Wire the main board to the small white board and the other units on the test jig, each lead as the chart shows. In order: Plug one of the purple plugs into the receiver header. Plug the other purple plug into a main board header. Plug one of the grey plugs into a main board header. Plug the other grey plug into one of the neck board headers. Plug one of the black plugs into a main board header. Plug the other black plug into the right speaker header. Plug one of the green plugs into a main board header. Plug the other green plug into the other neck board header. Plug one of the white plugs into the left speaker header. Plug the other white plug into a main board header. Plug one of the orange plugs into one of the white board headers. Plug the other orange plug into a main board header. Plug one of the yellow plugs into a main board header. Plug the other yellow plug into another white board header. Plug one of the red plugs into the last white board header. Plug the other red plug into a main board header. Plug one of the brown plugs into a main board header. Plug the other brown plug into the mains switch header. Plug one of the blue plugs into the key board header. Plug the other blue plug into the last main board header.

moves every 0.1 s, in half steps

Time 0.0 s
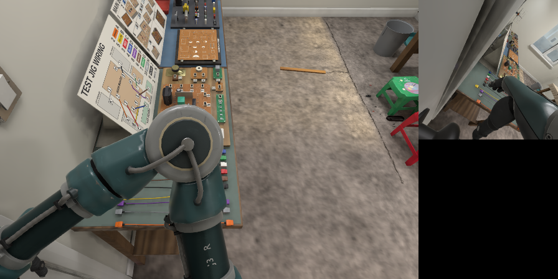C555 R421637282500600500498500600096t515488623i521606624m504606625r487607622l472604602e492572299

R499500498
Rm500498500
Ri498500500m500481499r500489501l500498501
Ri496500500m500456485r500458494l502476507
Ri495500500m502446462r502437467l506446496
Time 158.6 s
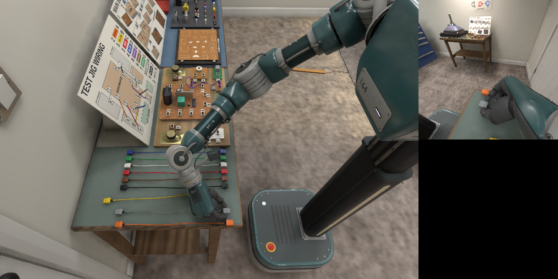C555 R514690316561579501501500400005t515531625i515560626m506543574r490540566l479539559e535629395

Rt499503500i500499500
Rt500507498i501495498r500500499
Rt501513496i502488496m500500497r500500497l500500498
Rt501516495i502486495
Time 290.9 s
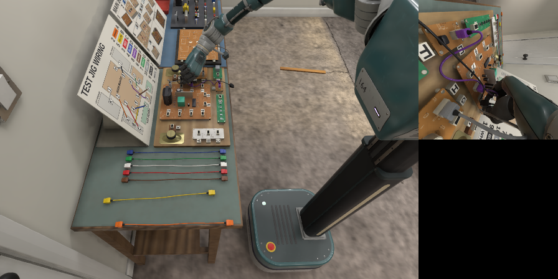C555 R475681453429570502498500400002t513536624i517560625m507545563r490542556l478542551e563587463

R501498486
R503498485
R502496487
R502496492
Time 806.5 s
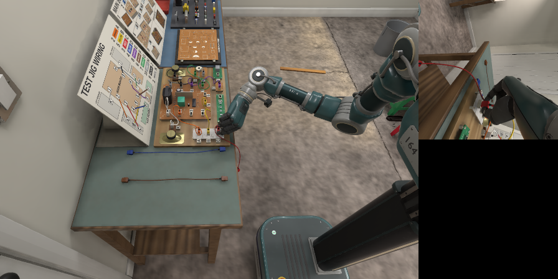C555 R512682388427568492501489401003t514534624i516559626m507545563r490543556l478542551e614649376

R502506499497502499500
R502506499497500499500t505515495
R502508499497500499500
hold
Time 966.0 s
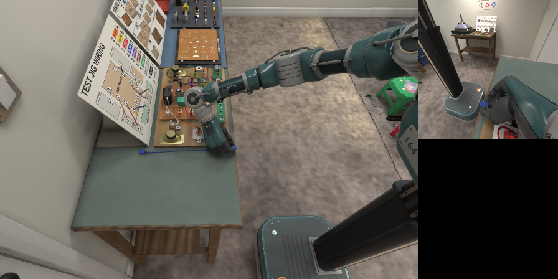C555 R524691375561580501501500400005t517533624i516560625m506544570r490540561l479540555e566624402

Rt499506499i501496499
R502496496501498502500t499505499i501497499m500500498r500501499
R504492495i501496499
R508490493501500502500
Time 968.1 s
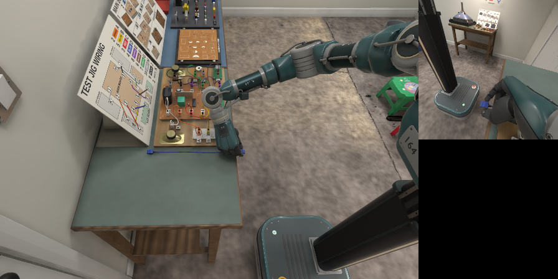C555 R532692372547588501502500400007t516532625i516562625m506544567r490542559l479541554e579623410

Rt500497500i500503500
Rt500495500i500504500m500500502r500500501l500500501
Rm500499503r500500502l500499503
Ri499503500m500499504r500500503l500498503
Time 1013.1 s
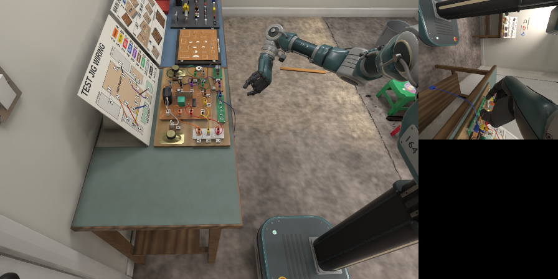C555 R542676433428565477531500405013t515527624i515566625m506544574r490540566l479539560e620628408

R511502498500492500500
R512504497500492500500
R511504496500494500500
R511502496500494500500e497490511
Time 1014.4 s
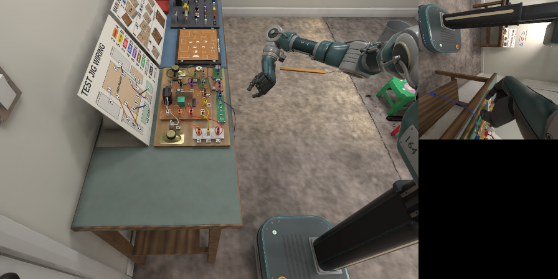C555 R547679432431565469540500408013t515527624i515566625m506544574r490540566l479539560e621625412

R501528497e496526505
R501538497e495538503
R501546497e492540502
R501548497e489540502
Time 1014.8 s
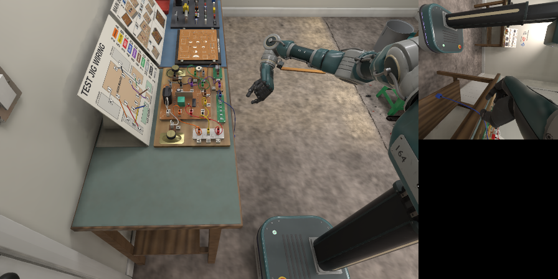C555 R547688432431565469540500409013t515527624i515566625m506544574r490540566l479539560e620632412

R501540497e492538502
R501536497e495536503
R502534499e495536503
R502536499e495538503
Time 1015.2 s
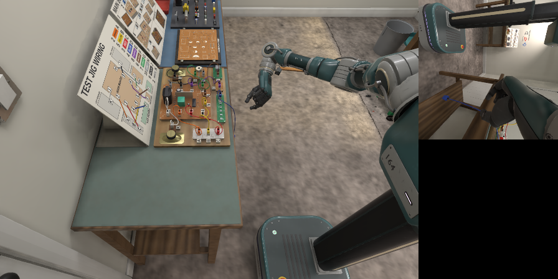C555 R547697432431565469540500408013t515527624i515566625m506544574r490540566l479539560e620640412

R501538497e495540503
R501538497e495540503
R501536497e495538503
R501538497e495538503
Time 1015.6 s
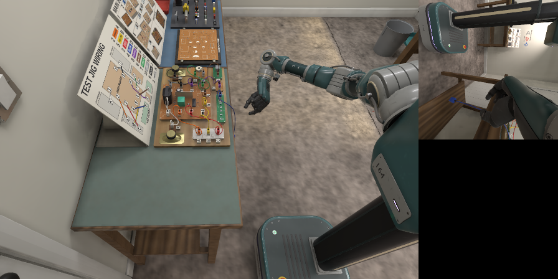C555 R547705432431565469540500408013t515527624i515566625m506544574r490540566l479539560e620649412

R501538497e495540503
R502538499e494540501
R502538499e494538501
R499536498e495536503
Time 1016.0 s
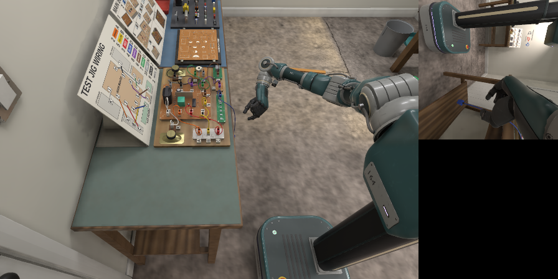C555 R547714432431565469540500408013t515527624i515566625m506544574r490540566l479539560e620658412

R499536498e495538503
R501532497e498538501
R501522497e501534502
R501510497
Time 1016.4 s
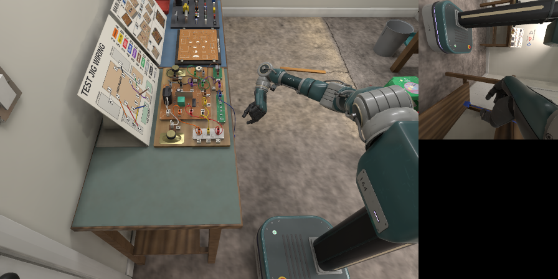C555 R547720432431565469540500408013t515527624i515566625m506544574r490540566l479539560e621666412

hold
hold
hold
hold
R501500497501498502500
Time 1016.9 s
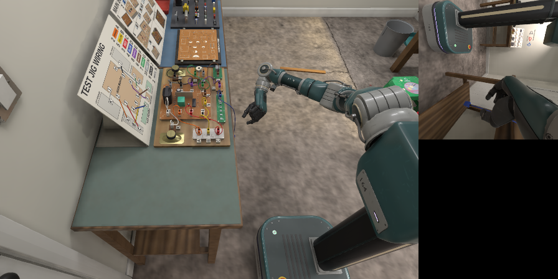C555 R547720432431565469540500408013t515527624i515566625m506544574r490540566l479539560e621666412

R498502497
R495506496502498499500e493494508
R495508496502498499500
R497508495502496499500
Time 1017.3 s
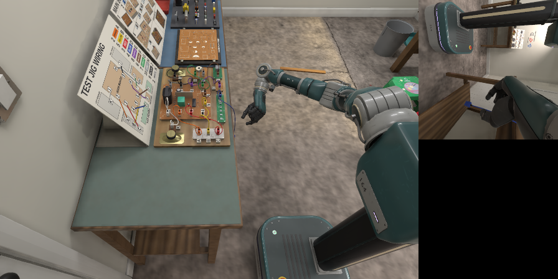C555 R546722432431566469542501409013t515527624i515566625m506544574r490540566l479539560e620665413

R496508493503498501500e492494507
R496508493503498501500
R496508493503498501500
R494506494502496499500
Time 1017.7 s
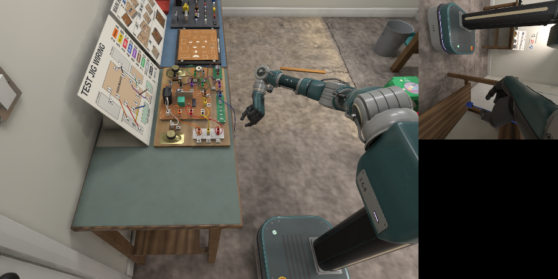C555 R545724431432566469544502410013t515527624i515566625m506544574r490540566l479539560e619665413

R494508494502496499500
R494508494503498501500
R495508491503498501500
R495508491502498499500
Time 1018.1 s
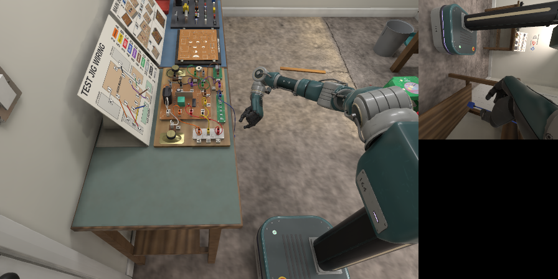C555 R543726429433567468546504411013t515527624i515566625m506544574r490540566l479539560e618665413

R494508494502498499500
R495508496504496500500
R496506493
R496506493502498499500
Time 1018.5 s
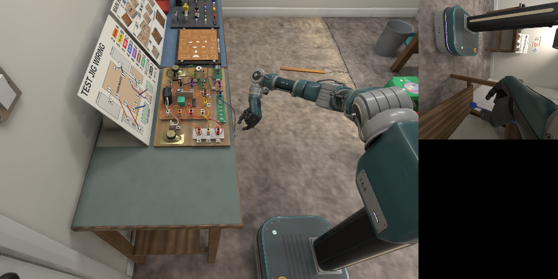C555 R542727429434568468548505412013t515527624i515566625m506544574r490540566l479539560e616666413

R496508493502498499500
R495508496503496501500
R494508494
R494506494502498499500
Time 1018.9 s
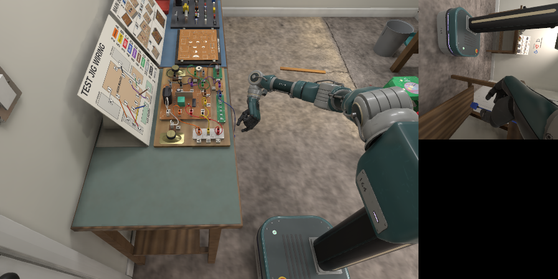C555 R541729428434568467550506413013t515527624i515566625m506544574r490540566l479539560e615666413

R496508493502498499500
R497508495503498501500
R497508495503496501500
R496506493
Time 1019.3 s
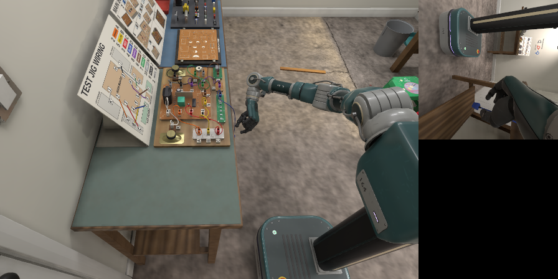C555 R540732427435569467551507415013t515527624i515566625m506544574r490540566l479539560e613667413

R493506492503498498500
R496508493503498498500
R497506495503498501500
R500504496
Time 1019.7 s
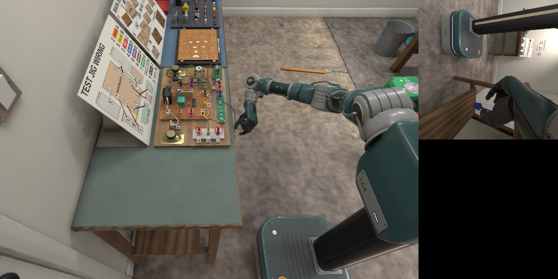C555 R539733426436570467553509416013t515527624i515566625m506544574r490540566l479539560e612667413

R501502497500498500500
hold
hold
R501498497
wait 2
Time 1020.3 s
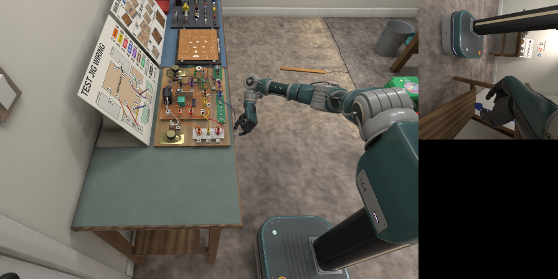C555 R539734426436570467554509416013t515527624i515566625m506544574r490540566l479539560e611667413

hold
R501500497
hold
R498502497
R495504496500502500500
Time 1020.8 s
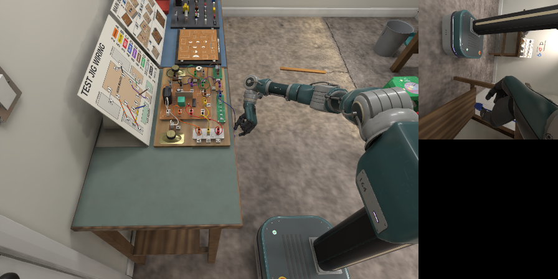C555 R538734425436570467553509416013t515527624i515566625m506544574r490540566l479539560e611667413

R493506495
R493506495
R494506494502502499500
R494506494
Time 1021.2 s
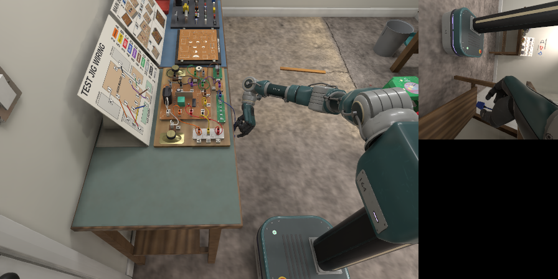C555 R536736425436570468552509415013t515527624i515566625m506544574r490540566l479539560e610668412

R493506495
R493506495
R493506495500502500500
R494506494
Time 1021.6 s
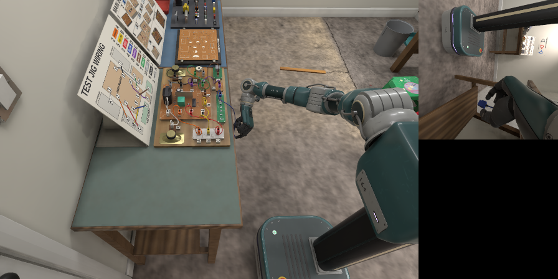C555 R534738424436570468551509415013t515527624i515566625m506544574r490540566l479539560e608669411

R494504494
R495504496
R498504497499500498500
hold
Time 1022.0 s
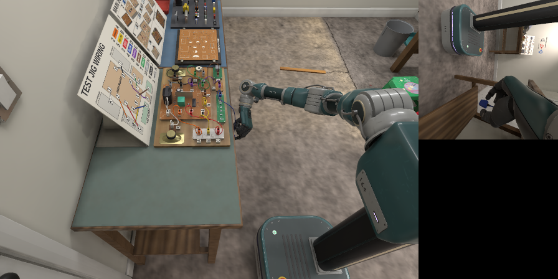C555 R534739423437570468552508415013t515527624i515566625m506544574r490540566l479539560e606670411

R499500498
hold
hold
hold
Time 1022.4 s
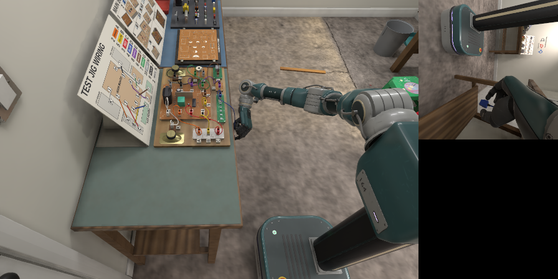C555 R533739423437570468551508415013t515527624i515566625m506544574r490540566l479539560e606670411

hold
hold
hold
hold
hold
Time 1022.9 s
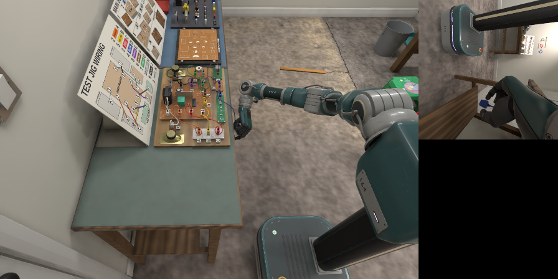C555 R533739423437570468551508415013t515527624i515566625m506544574r490540566l479539560e606670411

R501498497
hold
R501498497
hold
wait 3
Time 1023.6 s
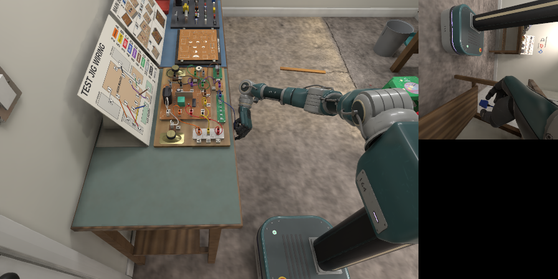C555 R533739423437570468551508415013t515527624i515566625m506544574r490540566l479539560e606670411

hold
hold
R498498497
hold
R498498497
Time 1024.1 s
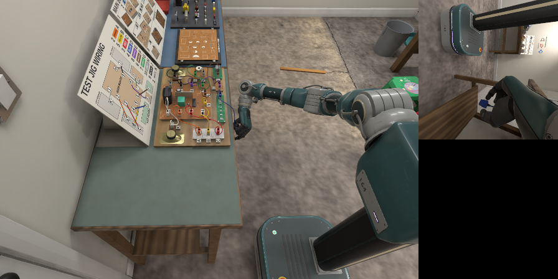C555 R533739423437570468551508415013t515527624i515566625m506544574r490540566l479539560e605670411

hold
hold
hold
hold
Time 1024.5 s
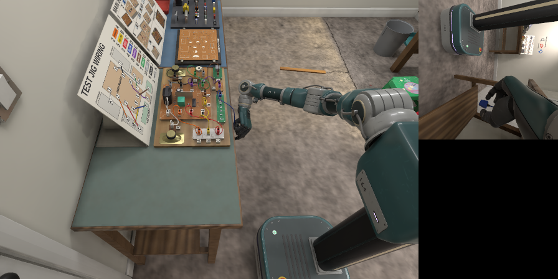C555 R532739423437570468551508415013t515527624i515566625m506544574r490540566l479539560e605670411

hold
hold
R502498499501502502500
R502498499500502504500
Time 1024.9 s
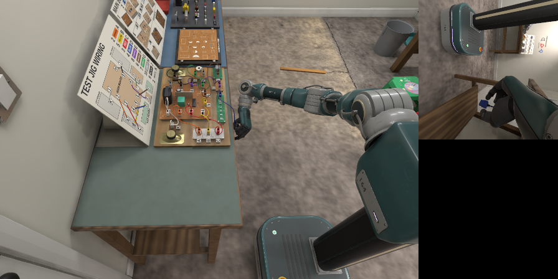C555 R532739423436570469551508414013t515527624i515566625m506544574r490540566l479539560e606670411

R503500498500500507500
R502500499500500507500
R502500499500500504500
R503498498500500504500
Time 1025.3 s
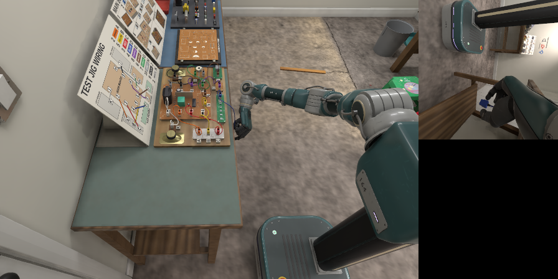C555 R533739423433567468550510414013t515527624i515566625m506544574r490540566l479539560e607670410

R503498498
hold
hold
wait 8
Rt500504500i500495500
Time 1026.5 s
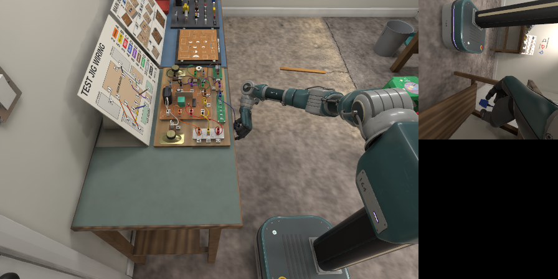C555 R533739423432566468550511414013t515527624i515566625m506544574r490540566l479539560e607671410

hold
Rt500504500i500495500
Rt500503500i500495500
Rt500503500i500495500
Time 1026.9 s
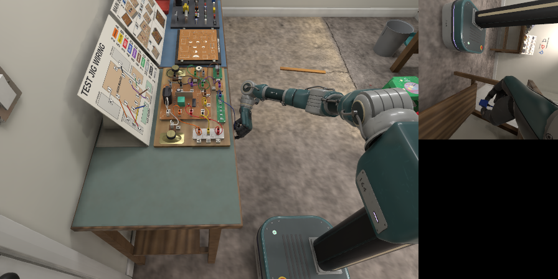C555 R533739423432566468550511414006t515531624i515561626m506544574r490540566l479539560e607671410

Rt501500500i500498499
Rt501505499i501495498m500499499r500500499l500500499
Rt501509497i502491497m500500497r500500497l501500497
Rt500510497
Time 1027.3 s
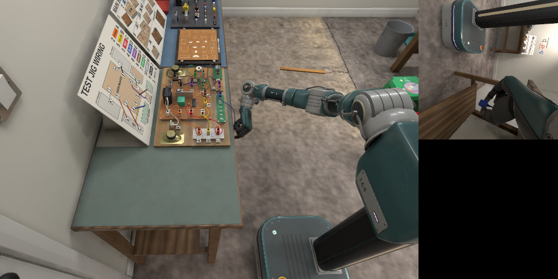C555 R533739423432566468550511414005t515532624i516559625m506544573r490540565l479539559e607670410

Rt500510497i501491497m500500497r500500497l501501497
Rm500500497r500500497l501501497
Rt502509498m500500497
Rm500500497r500500497l500500498
